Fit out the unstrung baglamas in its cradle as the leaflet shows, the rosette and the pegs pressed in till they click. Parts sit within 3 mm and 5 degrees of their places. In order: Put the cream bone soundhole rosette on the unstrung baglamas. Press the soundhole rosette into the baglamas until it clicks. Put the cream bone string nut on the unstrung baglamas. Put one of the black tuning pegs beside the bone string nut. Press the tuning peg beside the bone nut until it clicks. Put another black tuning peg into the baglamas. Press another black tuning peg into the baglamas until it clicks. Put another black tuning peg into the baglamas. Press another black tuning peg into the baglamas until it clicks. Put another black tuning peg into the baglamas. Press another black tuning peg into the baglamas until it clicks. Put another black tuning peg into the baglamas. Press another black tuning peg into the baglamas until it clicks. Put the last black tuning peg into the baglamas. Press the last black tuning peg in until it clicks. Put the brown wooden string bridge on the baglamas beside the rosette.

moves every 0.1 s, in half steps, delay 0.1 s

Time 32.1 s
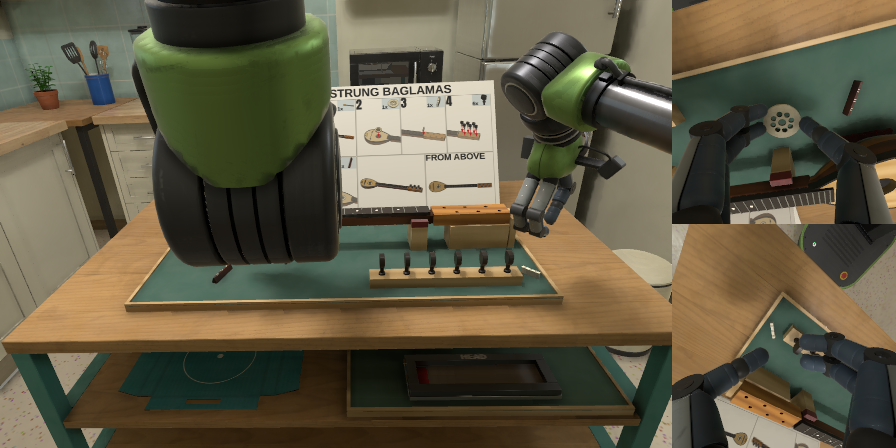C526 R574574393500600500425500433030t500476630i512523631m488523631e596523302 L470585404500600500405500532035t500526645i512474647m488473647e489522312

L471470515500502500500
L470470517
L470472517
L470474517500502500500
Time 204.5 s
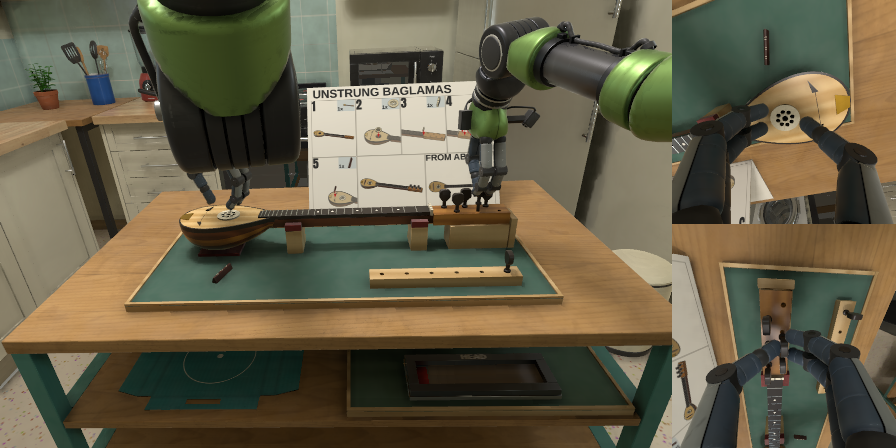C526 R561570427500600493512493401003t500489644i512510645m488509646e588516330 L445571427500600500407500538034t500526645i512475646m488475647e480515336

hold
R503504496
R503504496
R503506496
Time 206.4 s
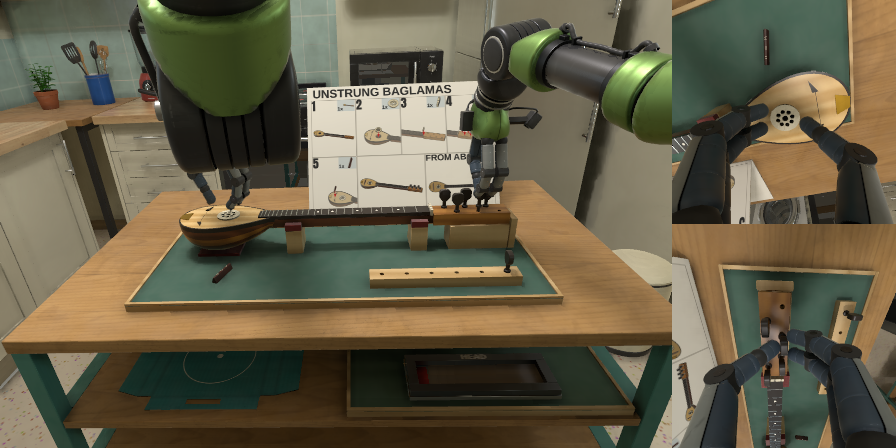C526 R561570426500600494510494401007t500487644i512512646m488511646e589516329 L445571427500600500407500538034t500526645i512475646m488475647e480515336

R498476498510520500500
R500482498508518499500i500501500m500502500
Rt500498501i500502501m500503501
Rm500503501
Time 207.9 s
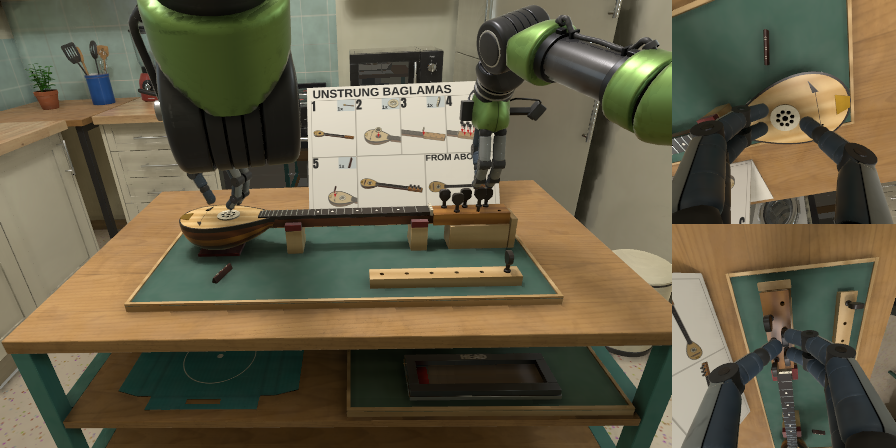C526 R561566427500600500498500400001t500490646i512508647m488509647e588517327 L445571427500600500407500538034t500526645i512475646m488475647e480515336

Rt500507497i500494497m500494498
Rt500516491i500486493m500487494
Rt500521488i500483491m500484492
Rt500525483i500479488m500480488
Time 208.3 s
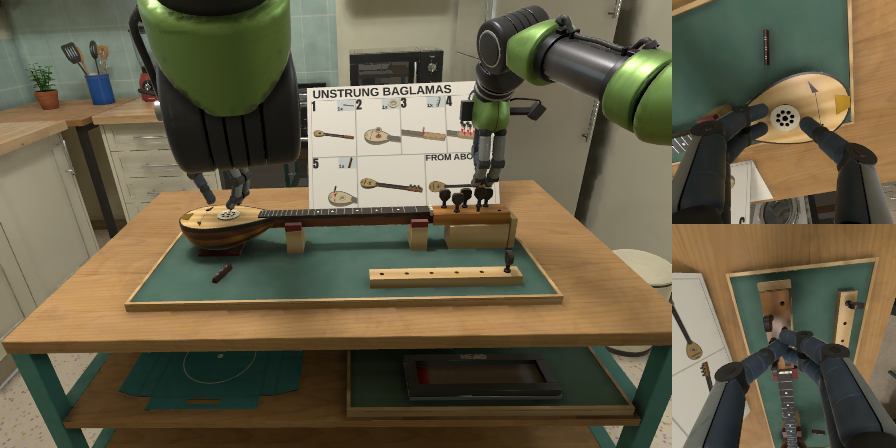C526 R561566427500600500498500400000t500496644i512503646m488503646e588517327 L445571427500600500407500538034t500526645i512475646m488475647e480515336

Rt500523485m500481489
Ri500481489
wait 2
R501500496
R501506496
R500512498
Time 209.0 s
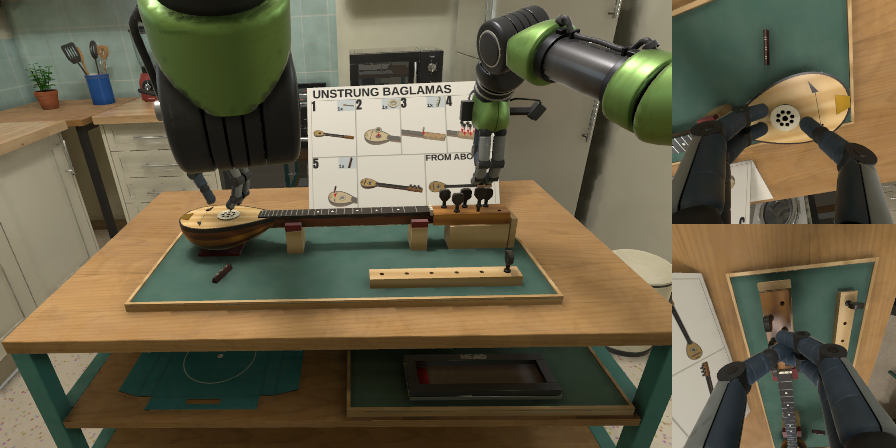C526 R561566427500600500498500400000t500501642i512500645m488501644e588517327 L445571427500600500407500538034t500526645i512475646m488475647e480515336

R502516498
R502516498
R503518496
R503516496
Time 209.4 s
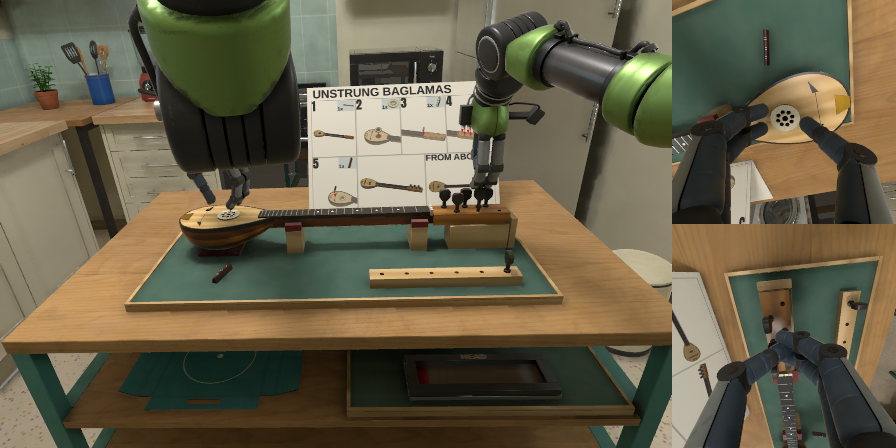C526 R561568427500600500498500400000t500501642i512500644m488500644e588517327 L445571427500600500407500538034t500526645i512475646m488475647e480515336

R503514496
hold
R503510496
R503510496
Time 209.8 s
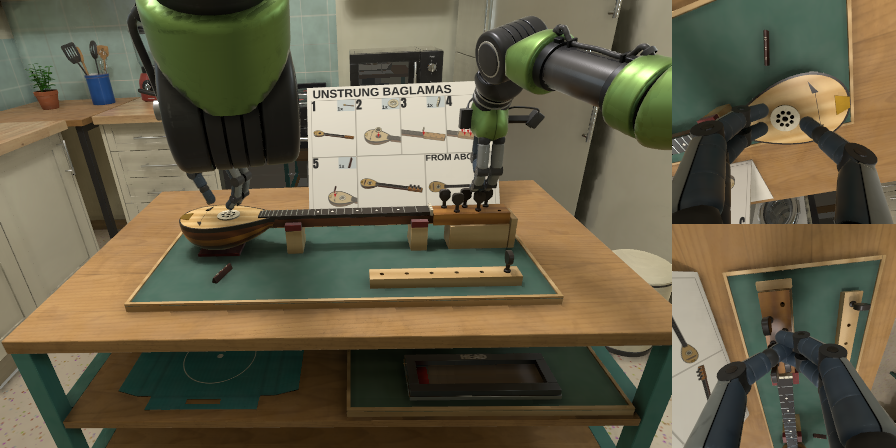C526 R561569427500600500498500400000t500501642i512500644m488500644e588517327 L445571427500600500407500538034t500526645i512475646m488475647e480515336

R503510494
R503512494
hold
R503512494
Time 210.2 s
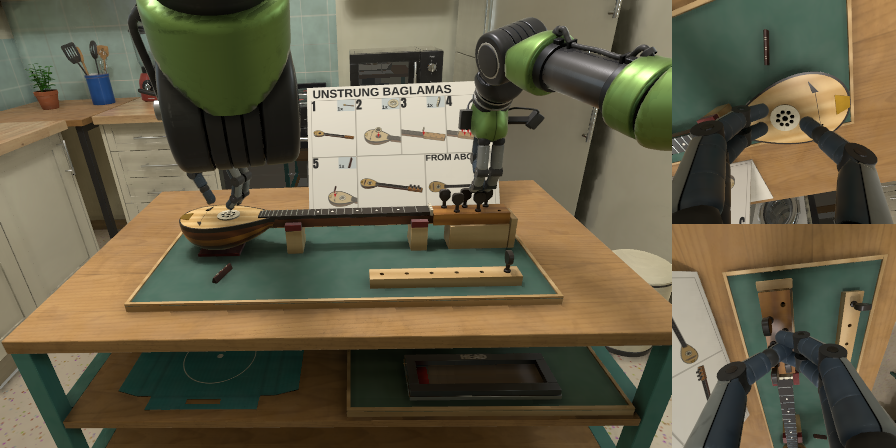C526 R561569427500600501498501400000t500501642i512500644m488500644e588517327 L445571427500600500407500538034t500526645i512475646m488475647e480515336

R503514494
hold
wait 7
R503500496
R503500492
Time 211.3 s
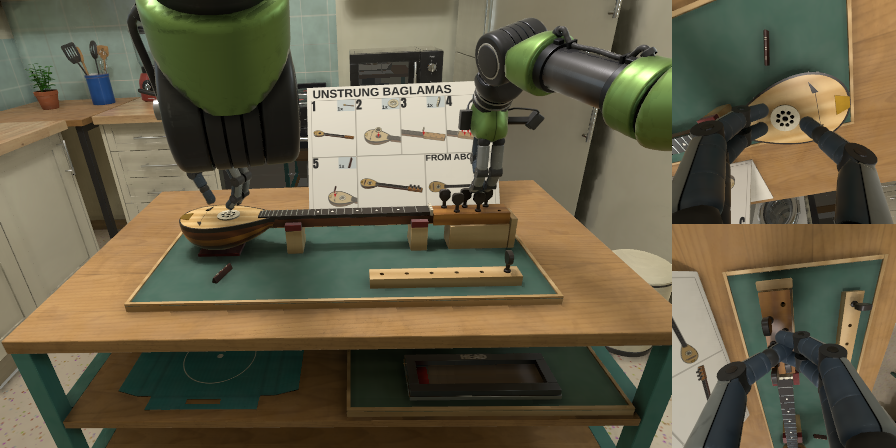C526 R561569427500600501498501400000t500501641i512500644m488500644e588517327 L445571427500600500407500538034t500526645i512475646m488475647e480514336

R503492494
R503484494t500519488i500483491m500484491
R503480494t500511493i500491495m500491495
R503482496t500496500i500505500m500504500
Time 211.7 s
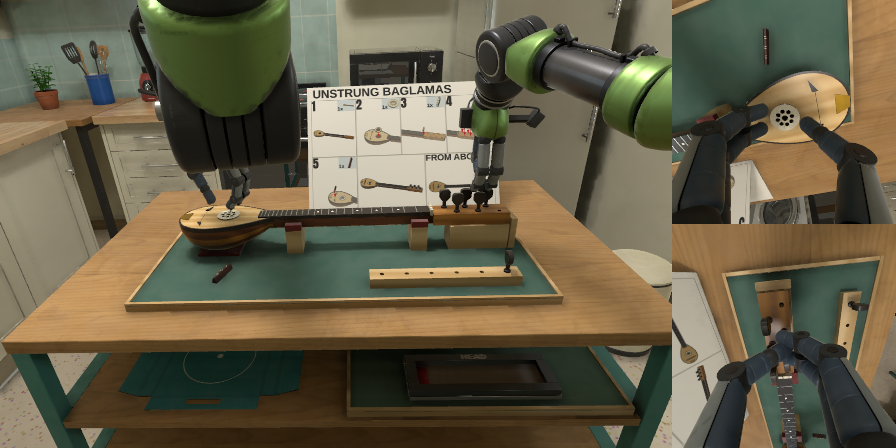C526 R561568426500600500498500400000t500501642i512500644m488500644e588517326 L445571428500600500407500538034t500526645i512475646m488475647e480515336

R503490496t500484504i500514502m500514502
Rt500484504i500514502m500514502
Rm500511502
hold
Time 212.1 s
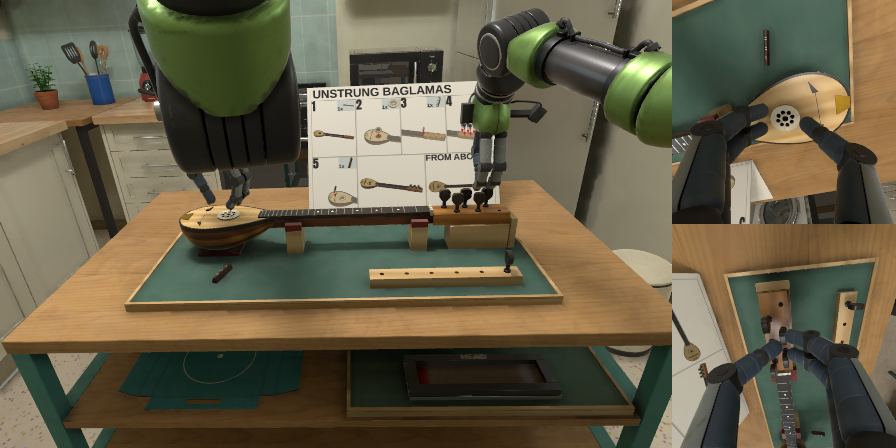C526 R561567426500600500498500400008t500487645i512512646m488512646e588517326 L445571427500600500407500538034t500526645i512475646m488475647e480515336

hold
hold
hold
R503496492500506500500
R504494487500512500500
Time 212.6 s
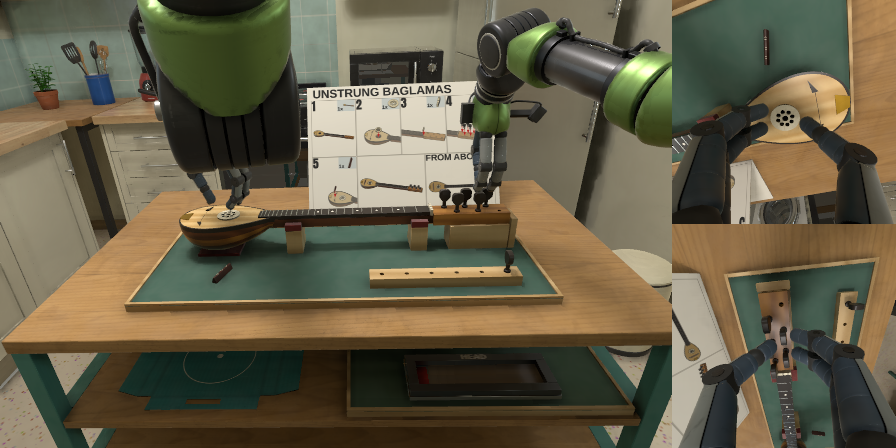C526 R561567426500600500498500400014t500484646i512515647m488515647e588517326 L445571427500600500407500538034t500526645i512475646m488475647e480515336

R503494482500518500500
R504496478500522500500
R502496476500524502500
R502496476500524502500
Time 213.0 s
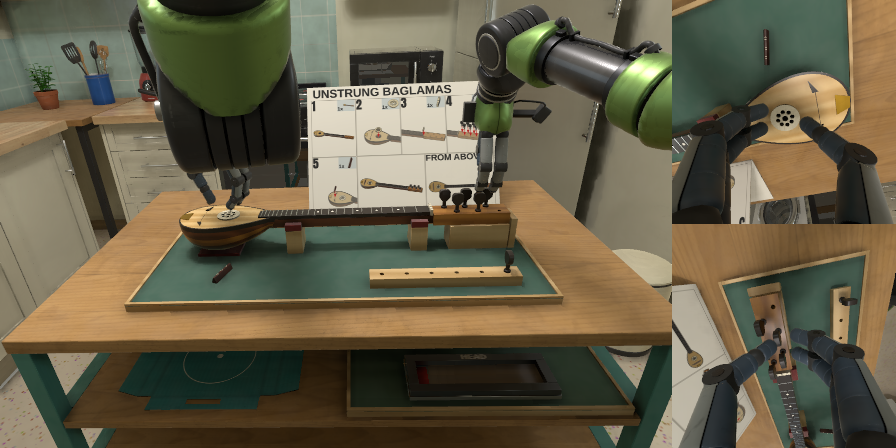C526 R561566424500600500488500401015t500484646i512515647m488515647e588518325 L445571427500600500407500538034t500526645i512475646m488475647e480515336

R500498476498526500500
R501500474498528500500
R501498474498528500500
R503498474498530500500
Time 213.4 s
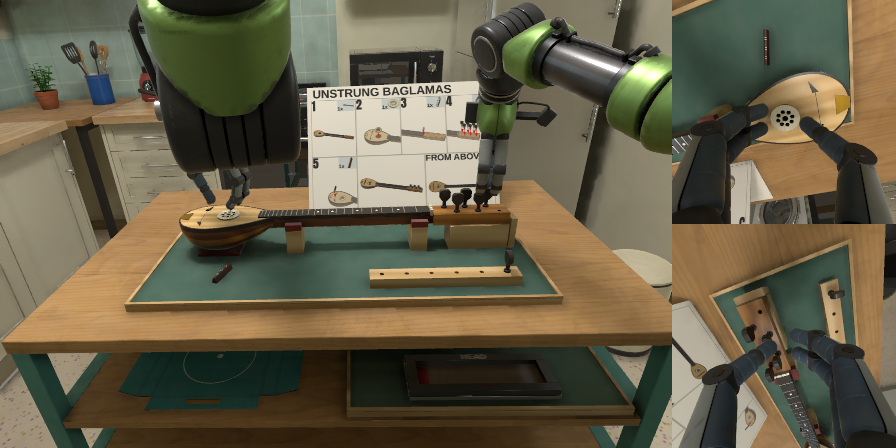C526 R561566420500600499473499404015t500484646i512515647m488515647e588518323 L445571427500600500407500538034t500526645i512475646m488475647e480515336

R502498476500532500500
R504500476500534500500
R507504475500534502500
R507506475498536502500
